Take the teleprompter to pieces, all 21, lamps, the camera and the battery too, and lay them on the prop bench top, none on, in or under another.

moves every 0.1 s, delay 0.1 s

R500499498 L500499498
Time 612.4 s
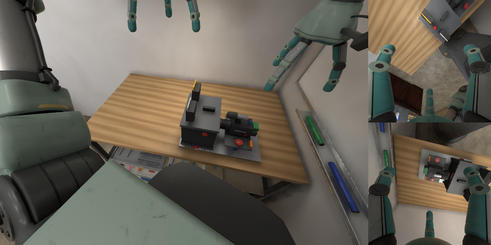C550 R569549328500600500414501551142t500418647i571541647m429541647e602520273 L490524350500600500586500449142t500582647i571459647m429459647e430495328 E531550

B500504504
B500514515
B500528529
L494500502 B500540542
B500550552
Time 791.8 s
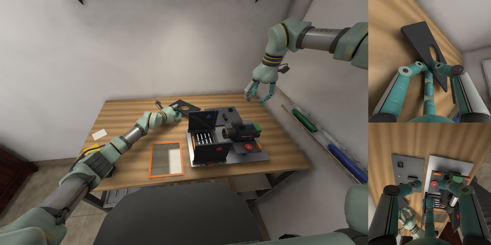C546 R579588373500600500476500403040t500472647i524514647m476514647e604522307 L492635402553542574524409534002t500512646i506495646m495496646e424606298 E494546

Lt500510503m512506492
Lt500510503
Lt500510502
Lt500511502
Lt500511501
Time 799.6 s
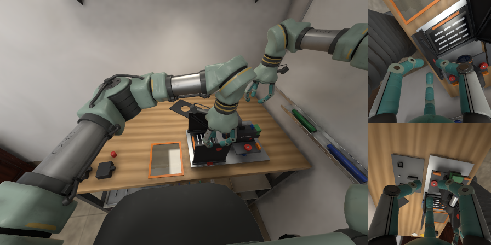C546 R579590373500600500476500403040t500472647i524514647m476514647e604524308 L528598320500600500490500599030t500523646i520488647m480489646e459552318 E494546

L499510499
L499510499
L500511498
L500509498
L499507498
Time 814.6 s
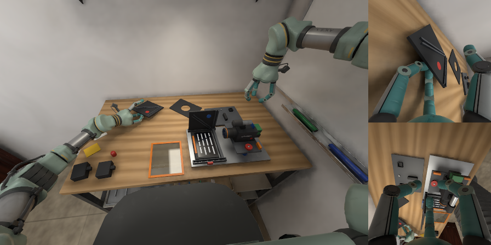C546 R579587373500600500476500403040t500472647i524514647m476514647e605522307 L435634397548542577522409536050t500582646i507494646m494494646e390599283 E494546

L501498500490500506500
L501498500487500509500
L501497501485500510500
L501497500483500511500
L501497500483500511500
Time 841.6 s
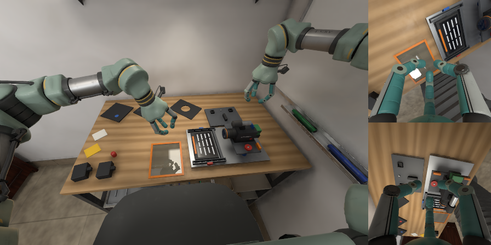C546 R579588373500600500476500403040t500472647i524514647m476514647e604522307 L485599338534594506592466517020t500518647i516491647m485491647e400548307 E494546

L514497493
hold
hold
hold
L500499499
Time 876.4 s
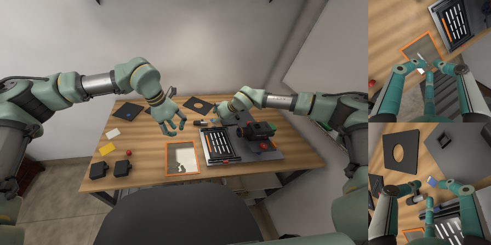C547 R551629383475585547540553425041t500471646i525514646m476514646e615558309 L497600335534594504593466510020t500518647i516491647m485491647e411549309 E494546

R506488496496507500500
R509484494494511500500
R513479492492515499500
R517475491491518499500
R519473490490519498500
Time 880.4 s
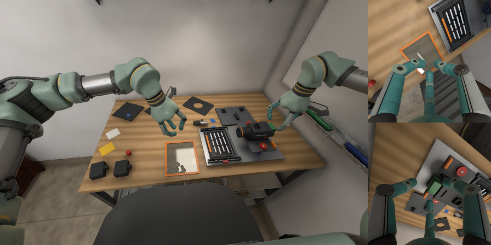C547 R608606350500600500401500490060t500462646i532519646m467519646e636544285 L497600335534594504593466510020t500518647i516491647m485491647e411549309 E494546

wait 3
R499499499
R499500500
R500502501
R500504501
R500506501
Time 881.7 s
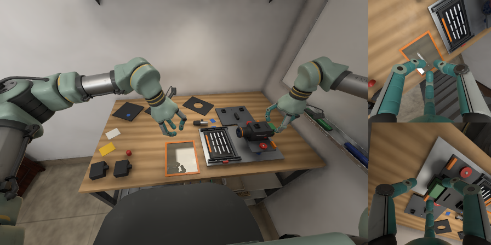C547 R608610351500600500401500490060t500462646i532519646m467519646e636546286 L497600335534594504593466510020t500518647i516491647m485491647e411549309 E494546

R498507499
R498506499
R498506499
R499504499
R499503499
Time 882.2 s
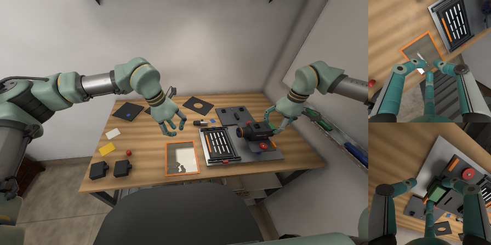C547 R608613351500600500401500490060t500462646i532519646m467519646e636547286 L497600335534594504593466510020t500518647i516491647m485491647e411549309 E494546

hold
hold
hold
hold
Rt500504500i496498500m504497500
hold
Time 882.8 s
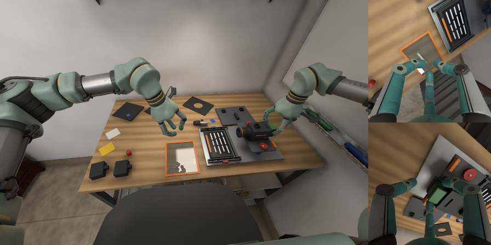C547 R608614351500600500401500490060t500462646i532519646m467519646e636548286 L497600335534594504593466510020t500518647i516491647m485491647e411549309 E494546

Rt500504500i496498500
Rt500504500i497498500m504498500
Rt500504500i497498500m504498500
Rt500504500i497498500m504498500
Rt500504500i496498500m504498500
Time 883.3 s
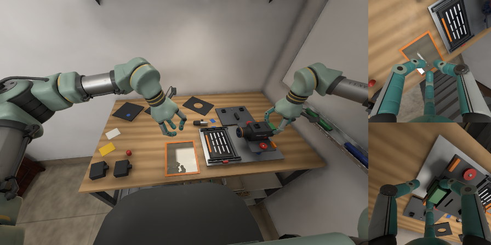C547 R608614351500600500401500490046t500469646i527516646m474515646e636548286 L497600335534594504593466510020t500518647i516491647m485491647e411549309 E494546

Rt500504500i501500500m504498500
Rt500504500m499500500
R500499499t500504500m499500500
Rt500504500
Rt500504500
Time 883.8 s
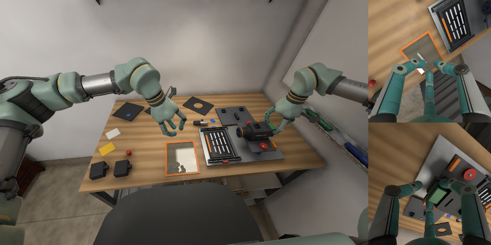C547 R608614351500600500401500490042t500475646i528516646m474514647e636548286 L497600335534594504593466510020t500518647i516491647m485491647e411549309 E494546

Rt500504500
Rt500504500
Rt500504500
Rt500504500
Rt500504500
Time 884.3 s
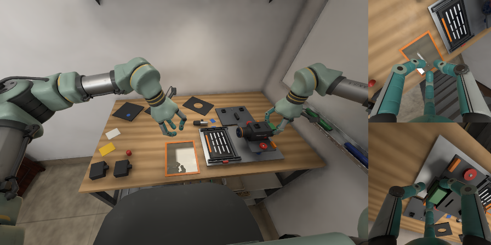C547 R608615351500600500401500490037t500482646i528516646m474514647e636548286 L497600335534594504593466509020t500518647i516491647m485491647e411549309 E494546

Rt500504500
Rt500504500
Rt500504500
Rt500504500
Rt500504500
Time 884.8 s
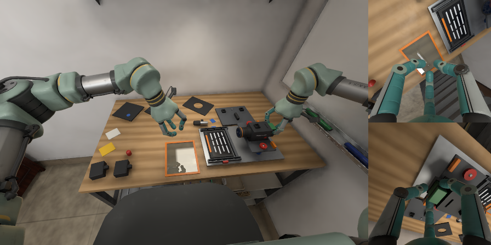C547 R608615351500600500401500490033t500488646i528516646m474514647e636548286 L497600335534594504593466510020t500518647i516491647m485491647e411549309 E494546

Rt500504500
Rt500504500
Rt500504500
Rt500501499i497498499m504498499
Rt500506496i490494497m511494496
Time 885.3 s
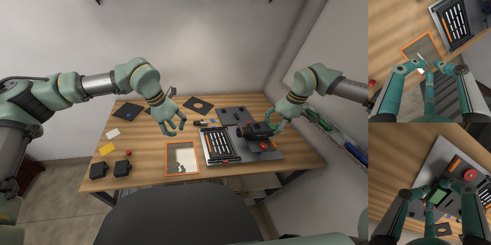C547 R608615351500600500401500490029t500494646i528516646m474514647e636548286 L497600335534594504593466510020t500518647i516491647m485491647e411549309 E494546

Rt500502500i496498500m505498500
Rt500502499i495498499m505498498
Rt500506497i488494496m513494495
Rt500512492i480490491m520489490
Rm520490490
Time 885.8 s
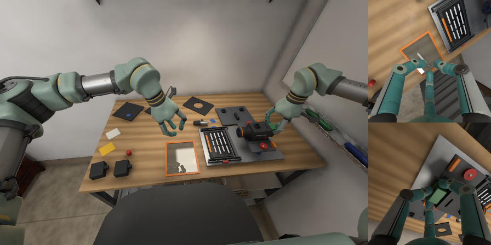C547 R608615351500600500401500490021t500500643i526514646m477512646e636548286 L497600335534594504593466510020t500518647i516491647m485491647e411549309 E494546

Rt500508495
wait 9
Rm520492490
Ri480492491
hold
hold
hold
R499496499
hold
R499495499
R499494499
R498493499
hold
R498492499t500507495
R499491499
R499490499
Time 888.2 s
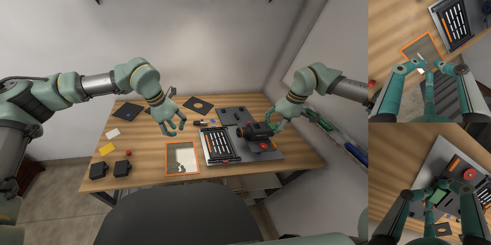C547 R608614351500600500401500490020t500500643i525513646m477511646e636548286 L497600335534594504594466510020t500518647i516491647m485491647e411549309 E494546

R500489499m521493490
R500488499
R501489498t500507496
R501490498i480493492
R500491498
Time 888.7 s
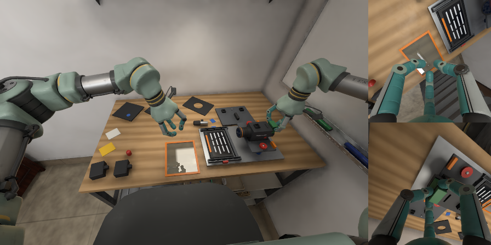C547 R608611351500600500401500490020t500500643i525513646m477512646e636547286 L497600335534594504593466510020t500518647i516491647m485491647e411549309 E494546

R499492499
R499491499
R498491499
R499491499
R498492499
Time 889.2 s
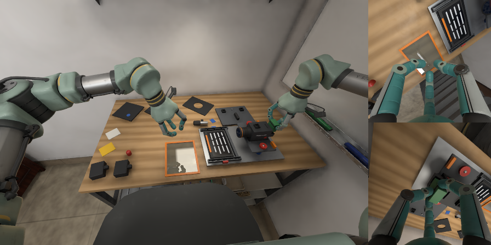C547 R608608351500600500401500490020t500500643i525513646m477512646e636545286 L497600335534594504593466510020t500518647i516491647m485491647e411549309 E494546

R499494499
hold
R499497499
Ri479494492
hold
hold
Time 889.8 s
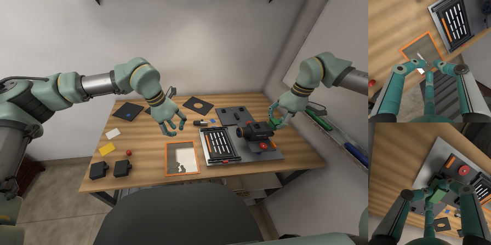C547 R608607351500600500401500490021t500500643i525513646m477512646e636545286 L497600335534594504593466510020t500518647i516491647m485491647e411549309 E494546

R500496500500502500500i479493491
R501494501500504500500
R503492503500509500500t500506496
R505490505500513499500
R508491507500518499500
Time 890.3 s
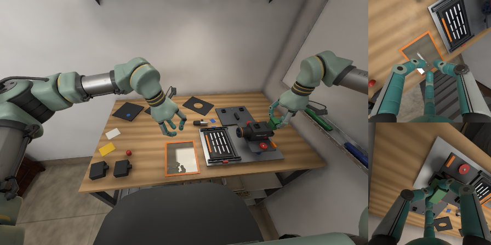C547 R608606352500600500400500493021t500501643i525513646m477512646e635544286 L497600335534594504593466510020t500518647i516491647m485491647e411549309 E494546

R511493509500521499500
R513497510500523500500m521494490
R513501511501524500500
R513503511501524500500
R513504511501524500500e493501510
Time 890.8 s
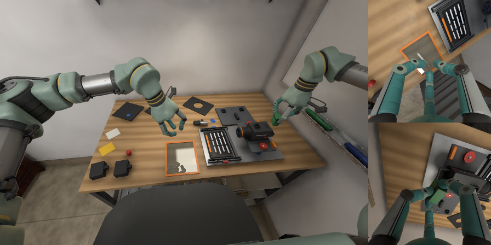C547 R613604356500600499402501520021t500501643i525513646m477512646e634544288 L497600335534594504593466510020t500518647i516491647m485491647e411549309 E494546

R513504511500524500500
R513504511500525500500
R513503512500525500500
R513504513500525499500
R513504513501524499500
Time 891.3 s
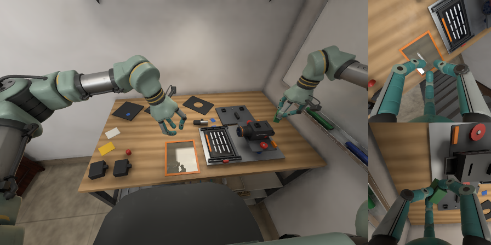C547 R618605361500600499414500551021t500501643i525513646m477512646e632544291 L497599335534594504593466510020t500518647i516491647m485491647e411549309 E494546

R512504512501524499500m522494491
R512506511501522500500
R511510510500520500500i478493491
R508516509500515500500t500505497m522494490
R505522507500510500500
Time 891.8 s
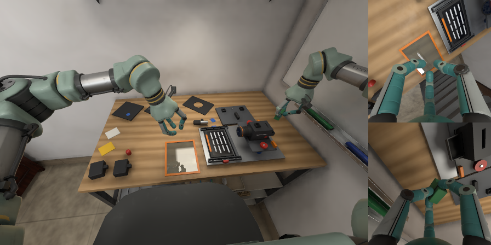C547 R623608366500600500434501575021t500501642i525513646m477512646e629546295 L497599335534594504593466510020t500518647i516491647m485491647e411549309 E494546

R503528505501506500500
R502532504
R501532503
R501530503
R501522501
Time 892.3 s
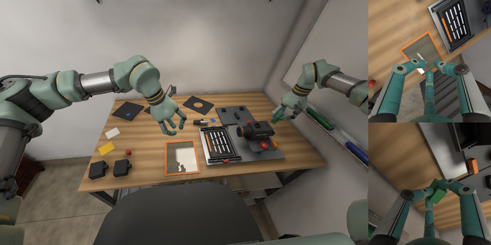C547 R625619369500600500441500581021t500501643i525513646m477512646e627551298 L497599335534594504593466510020t500518647i516491647m485491647e411549309 E494546

R500515500
R500507499
hold
hold
hold
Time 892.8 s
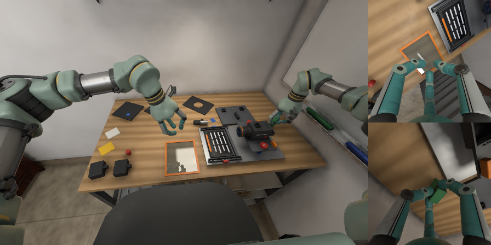C547 R626626369500600500441500581021t500501643i525513646m477512646e626555299 L497599335534594504593466510020t500518647i516491647m485491647e411549309 E494546

R499498498i478493490
R499499498
R500501498t500505497m523494490
R500502498
R500504498
R499504498
R500504498
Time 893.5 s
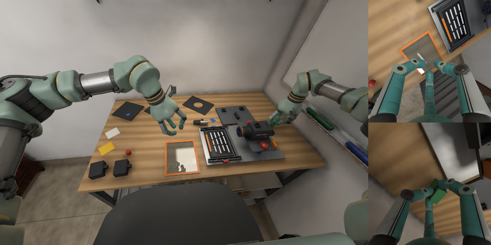C547 R626627369500600500441500581021t500500643i525513646m477512646e626556299 L497599335534594504593466510020t500518647i516491647m485491647e411549309 E494546

R500504498
R499503498
R499502498
R499502499
R499502499
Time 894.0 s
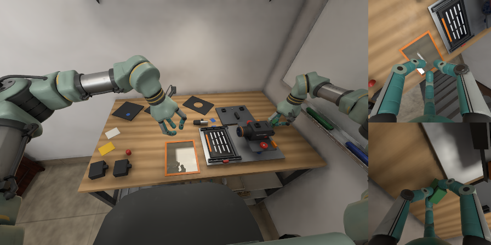C547 R626630369500600500441500581021t500500643i525513646m477512646e626557299 L497599335534594504593466510020t500518647i516491647m485491647e411549309 E494546

R499502499t500504497
R499502498
R498502498
R498502498t500504498
R498502499
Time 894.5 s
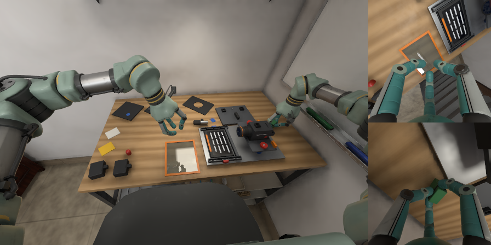C547 R626631369500600500441500581020t500500643i525513646m477512646e626557299 L497599335534594504593466510020t500518647i516491647m485491647e411549309 E494546

R499502499
R499502499m523495489
R499502499
R499497499i478495491m523495490
R499497499m522495490
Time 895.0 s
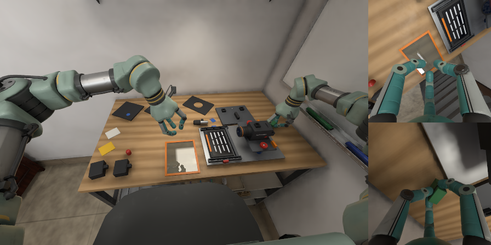C547 R626632369500600500441500581020t500500643i525513645m477512645e626558299 L497599335534594504593466510020t500518647i516491647m485491647e411549310 E494546

hold
hold
hold
hold
R499498498t500502499i488497496m513496496
Rt500501500i499500500m501500500
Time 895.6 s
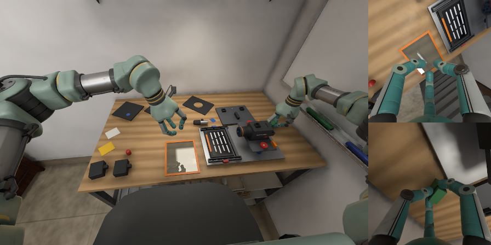C547 R626632369500600500441500581020t500500643i525513645m477512645e626558299 L497599335534594504593466510020t500518647i516491647m485491647e411549309 E494546

Rt500499500i501500500m499501500
R499498498499500500500t500497500i502501500m498501500
Rt500496500i502502500m498502500
Rt500488501i506504500m495504500
Rt500471502i513509500m487509500
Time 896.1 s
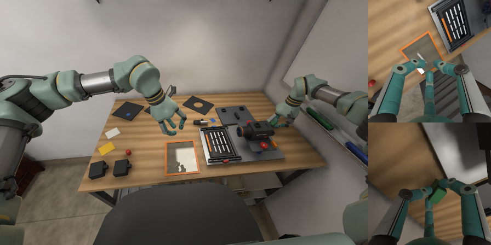C547 R626632369500600499441501581026t500497643i528514646m474513646e626558299 L497599335534594504593466510020t500518647i516491647m485491647e411549309 E494546

Rt500469502i514509500m486509500
Rt500477501i508506500m491506500
Rt500489501i502502500m498501500
Ri497499501m503499501
Ri495497500m505498500
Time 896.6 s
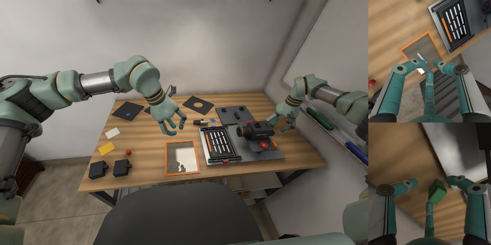C547 R626632369500600499441501581070t500463646i541523646m461522646e626558299 L497599335534594504593466510020t500518647i516491647m485491647e411549309 E494546

R499496499i494497500m504498500
R499492499i495497500
R498487499
R498482499
R498479499
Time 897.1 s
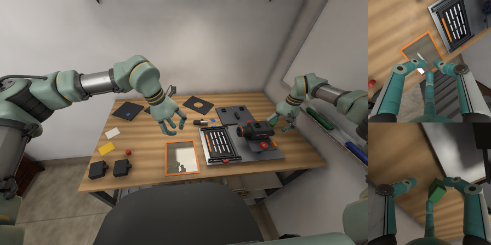C547 R626630369500600499441501581063t500461647i534520646m466520647e626557299 L497599335534594504593466510020t500518647i516491647m485491647e411549309 E494546

R499476499
R499477498
R500479498
R500484498
hold
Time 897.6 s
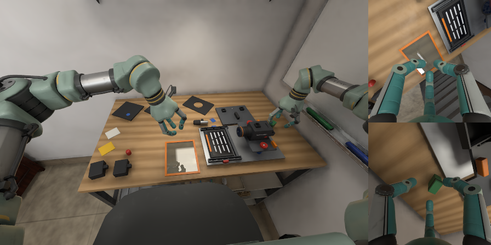C547 R626623369500600499441501581062t500461647i534519646m466520647e627553299 L497599335534594504593466510020t500518647i516491647m485491647e411549309 E494546

hold
hold
hold
R497494498500499500500t500492500i507504500m494504500 L496498498
R495489498501496500500t500486500i512507500m488507500 L492497497
R491479495501492500500 L485496495500500501500
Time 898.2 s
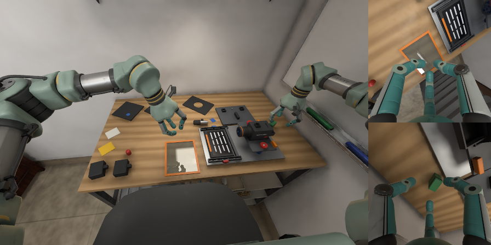C547 R626620369500600499441501581070t500457647i537521647m463521647e627552298 L497599335534594504594466510020t500518647i516491647m485491647e411549309 E494546

R488469492501488499500 L479494493
R484461489500483499500 L470493490500500502500
R480458487500480500500 L462491488500500503500
R477462486499477500500 L456491486500500503500
R475469485499477500500 L453491483499500503500
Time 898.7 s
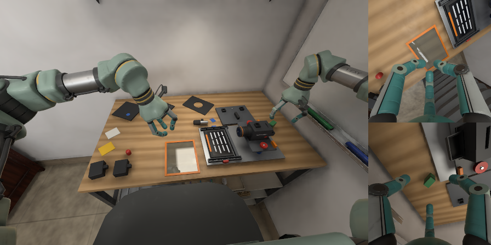C547 R621608366501600500427500568089t500448647i545526646m454527647e629547296 L487597333532595504594468510020t500518647i516491647m485491647e404547305 E494546

R473478484500476500500 L452492483499500503500
R472485484500476500500 L450492483499500504500
R471490482500476500500 L449491485500500504500
R471493482500476500500 L448490486500500504500
R470494481500476500500 L448490486499500504500
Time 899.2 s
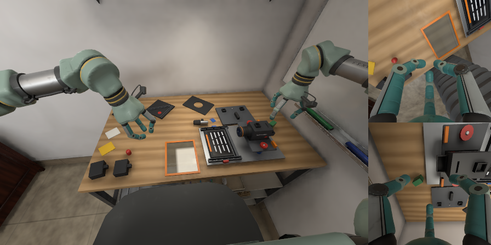C547 R611601360501600500409501541089t500448647i545526646m454527647e631543292 L468594327528596503596472510020t500518647i516491647m485491647e391544295 E494546

R470494481500476500500 L448489486499500504500
R470494482499476500500 L449489485
R471494482499476500500 L449489485500500503500
R473496483499478500500 L450490485500500503500
R475499484500480500500 L451491486500500504500
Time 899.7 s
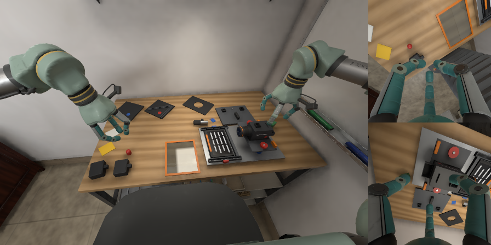C547 R599600354501600500400501510089t500448647i545526646m454527647e632541291 L448590322523597503597476510020t500518647i516491647m485491647e378541282 E494546

R480503487500484501500 L454491486499500504500
R485508490500488501500 L456491485499500504500
R490511493500492501500 L461492486
R493512495 L466493488500500503500
R495510497 L475495491
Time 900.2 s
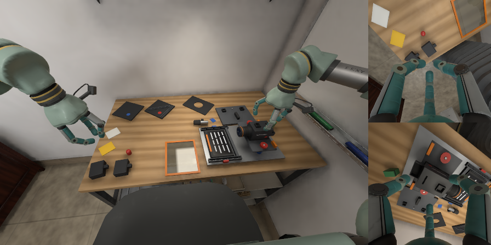C547 R593602350501600500400501491089t500448647i545526646m454527647e632542291 L431587317519598502598481510020t500518647i516491647m485491647e370540268 E494546

R497507498 L483496494
hold
hold
hold
L499499499
hold
